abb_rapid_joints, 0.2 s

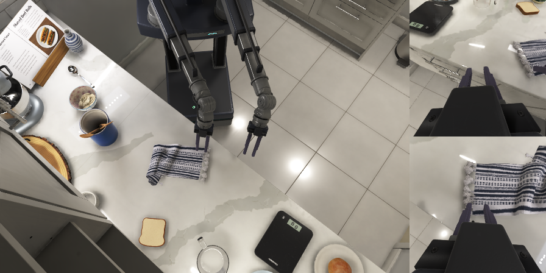R joints -17 97 100 -19 -63 38, 744 -30 31, 51 -15 -85, -28 -96 0, 28. L joints 8 75 113 31 -51 -35, 795 177 74, 68 -31 -67, -32 -94 10, 28. Torso joints 653. Camera 1161 -50 1343, -34 3 -94, 9 100 0
T_ROB_R: MoveAbsJ [-17.0,97.5,99.7,-19.0,-63.4,37.8], vmax, fine, tool0;
T_ROB_R: g_MoveTo 28.5;
T_ROB_L: MoveAbsJ [7.8,75.1,112.7,30.8,-50.8,-35.4], vmax, fine, tool0;
T_ROB_L: g_MoveTo 27.9;
Set_torso [653.5];

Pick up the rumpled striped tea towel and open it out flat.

T_ROB_R: MoveAbsJ [-16.1,105.7,107.9,-15.4,-66.8,35.6], vmax, fine, tool0;
